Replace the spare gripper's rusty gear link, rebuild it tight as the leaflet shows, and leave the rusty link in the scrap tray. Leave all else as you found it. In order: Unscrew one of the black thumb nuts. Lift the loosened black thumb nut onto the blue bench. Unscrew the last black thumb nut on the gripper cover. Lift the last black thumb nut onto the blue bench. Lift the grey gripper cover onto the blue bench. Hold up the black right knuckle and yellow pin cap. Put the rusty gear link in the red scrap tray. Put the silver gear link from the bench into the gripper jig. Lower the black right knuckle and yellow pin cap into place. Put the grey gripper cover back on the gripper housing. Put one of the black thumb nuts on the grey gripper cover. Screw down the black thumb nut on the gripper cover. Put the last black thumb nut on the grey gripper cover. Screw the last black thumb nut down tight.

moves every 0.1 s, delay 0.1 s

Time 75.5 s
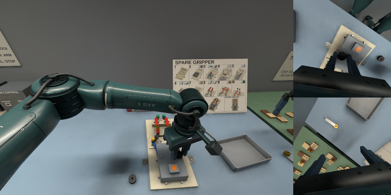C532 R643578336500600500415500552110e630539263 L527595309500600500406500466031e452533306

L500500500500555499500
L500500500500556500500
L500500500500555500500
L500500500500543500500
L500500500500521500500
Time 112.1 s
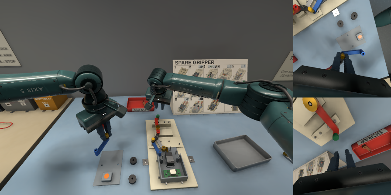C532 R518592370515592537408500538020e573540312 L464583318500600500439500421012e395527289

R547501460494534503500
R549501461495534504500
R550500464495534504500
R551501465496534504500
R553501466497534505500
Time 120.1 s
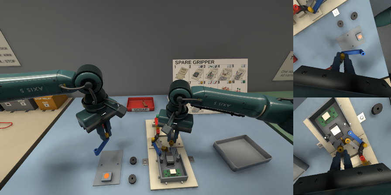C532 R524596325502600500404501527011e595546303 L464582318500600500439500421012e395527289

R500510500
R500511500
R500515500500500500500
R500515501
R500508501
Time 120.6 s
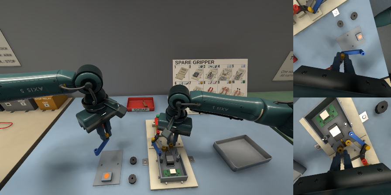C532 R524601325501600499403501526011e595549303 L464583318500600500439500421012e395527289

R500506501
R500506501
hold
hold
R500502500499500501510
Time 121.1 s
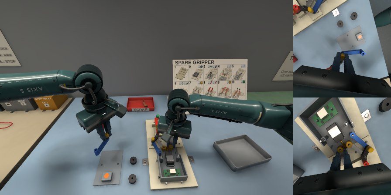C532 R524604325502600500404501526011e595550303 L464582318500600500439500421012e395527289

R500502500499500501508
hold
hold
R499499500
R500495500
R500486500
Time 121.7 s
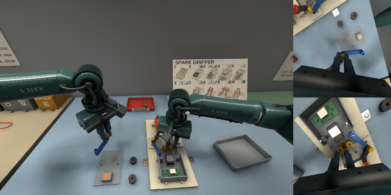C532 R524604325501600500404501526018e596550303 L464582318500600500439500421012e395527289

R500476500
R501468501 L503500500
R505462501 L510500502
R514466502 L522500504
R525477505 L536500506
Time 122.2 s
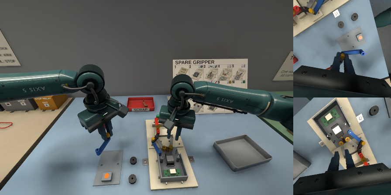C532 R525590325501600500404501526019e596544303 L466583319500600500439500421012e396527290

R538487508 L549500509
R549495509 L557500510
R554500510 L560500510e556496521
R556500510501500500500 L561500510
R558500511 L562500511
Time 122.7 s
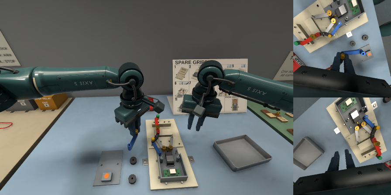C532 R546583329500600499404500526019e611541292 L492583323499600500439500421012e420526302

R558500511 L562500511
R554500510 L557502511
R547500508 L549508509
R537500507 L537515507
R524500505 L522522505
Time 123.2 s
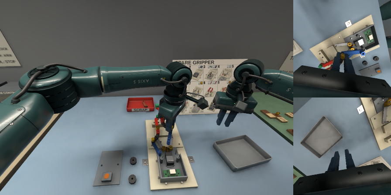C532 R576583335500600500403500526019e623542277 L523585329500600500439499421012e453529305

R513500503 L510522503
L503516501
L500508500501500500500
L500503500
hold
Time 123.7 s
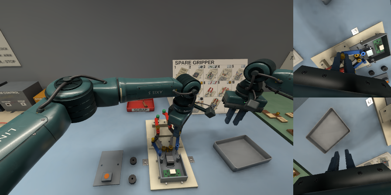C532 R583583336500600500404500526019e624542274 L530594330500600501439500421012e459534305

L500500500
hold
L500500500
hold
L500502501500499500500
L500506500
L500509500
L500510500
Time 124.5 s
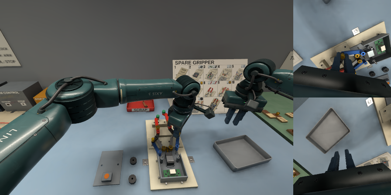C532 R583583336500600500404500526019e624542275 L530595331500600501440500420012e459534305

L500510500
L500510500
L500509500
L500507500
L500505500
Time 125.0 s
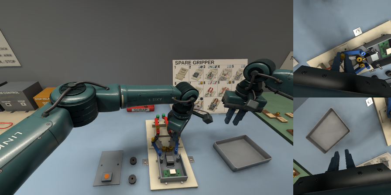C532 R583583336500600500404500526019e624542275 L530600331500600501440501420012e460537305

L500504500
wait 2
L500501499
L500500499499501500500
L500500499499502500500
L501500499499502500500
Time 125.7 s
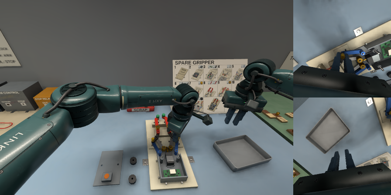C532 R583583336500600500404500526019e624542275 L530601331499600502440501420012e460538305

L500500500
L500501500
hold
hold
L500502500
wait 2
L500502500500500500510
hold
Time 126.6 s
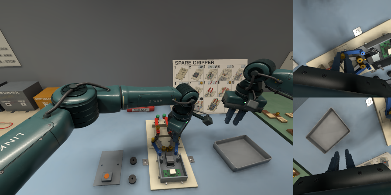C532 R583583336500600500404500526019e624542275 L530601331500600501438500421012e460538305

hold
hold
hold
L500499500
hold
L500499500
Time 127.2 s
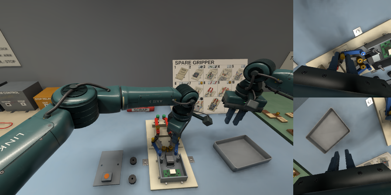C532 R583583336500600500404500526019e624542275 L530602330500600501438500421022e460538305

hold
hold
L500495500500500500513
L500490500
L500482500
L499475500
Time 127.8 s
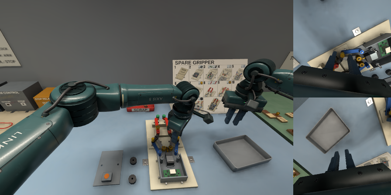C532 R583583336500600500404500526019e624542275 L530599330500600501438500421035e460537305

L495476498500499500500
L489481494500497500500
L478490488500494500500
L467497482499491500500
L457500478499487500500
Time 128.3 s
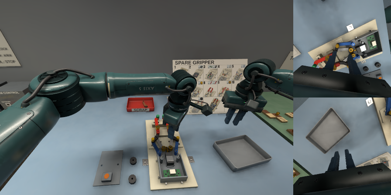C532 R583583336500600500404500526019e624542275 L523589327500600501444501417035e453530305

L451500474499483500500
L448500472499481500500e446491494
L447501472499481501500e447491490
L448501472499481501500e448493486
L449500473499481500500
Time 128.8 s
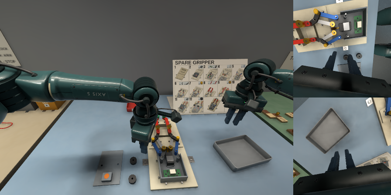C532 R583583336500600500404500526019e624542275 L496589312500600501473501404035e425527303

L449501473498482500500
L450502473498483501500
L458508477499487501500
L466516482500490501500
L479522489499494500500
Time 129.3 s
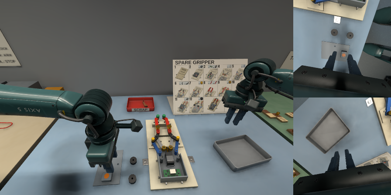C532 R583583336500600500404500526019e624542275 L471591299500600501502501400035e398526291

L489523494499497500500
L495518498
L499510500
L500505500
hold
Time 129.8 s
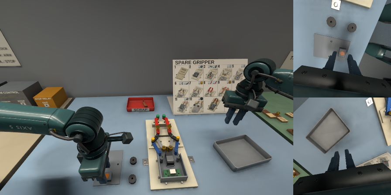C532 R583583336500600500404500526019e624542275 L466600296500600500506500400035e393532288

hold
hold
L501500500500499501500
L501502501501499502500
L500505501
L500508500
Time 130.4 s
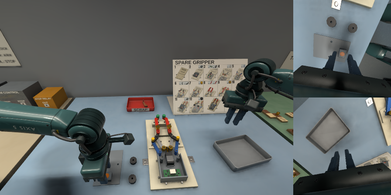C532 R583583336500600500404500526019e624542275 L467601296498600501507501400035e394532289

L500510500e500502501
Re501497499 L500510500
L500507500
L500505500
L500503500
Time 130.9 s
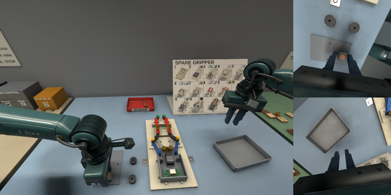C532 R583583336500600500404500526019e624541275 L467605296498600501507501400035e394534290

hold
hold
L500500500500500500465
hold
hold
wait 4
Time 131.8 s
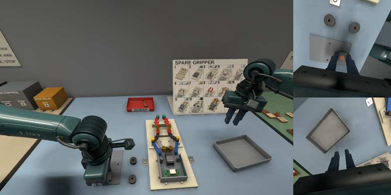C532 R583583336500600500404500526019e625541275 L467606296498600500507501400026e395534290

hold
L500499500
L500495500
L500489500
L500479500
L501470500
